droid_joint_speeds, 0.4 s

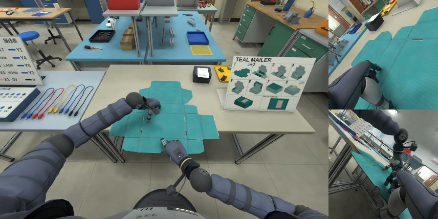R joints 7 37 -67 125 -33 -43 59, 361 6 -6, 42 30 -86, 69 50 52, 27, tips 16 18 110, 16 77 112, 6 44 74, -10 40 66, -22 39 59. L joints 43 30 -57 96 38 -63 24, 565 80 12, 0 0 -100, -86 50 0, 73, tips 14 14 122, 14 -105 124, 6 -44 75, -10 -40 66, -21 -39 59. Torso joints 680. Base. Head 2 50. Camera 122 3 587, 64 3 -77, 4 -100 0

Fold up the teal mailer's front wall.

[0.33, 0.02, 0.01, 0.19, 0.46, -0.25, -0.19, 0.73, -0.001, -0.016, -0.003, -0.002, 0.015, -0.001, 0.000, 0.000, 0.008, 0.000, -0.001, 0.005, 0.000, 0.000, 0.004, 0.00, 0.00, 0.00, -0.01, 0.00, 0.00, 0.00, 0.26, 0.001, -0.003, 0.001, 0.000, 0.000, 0.000, 0.000, 0.000, 0.000, 0.000, 0.000, 0.000, 0.000, 0.000, 0.000, -0.001, 0.000, 0.000, 0.000, 0.00, 0.00]
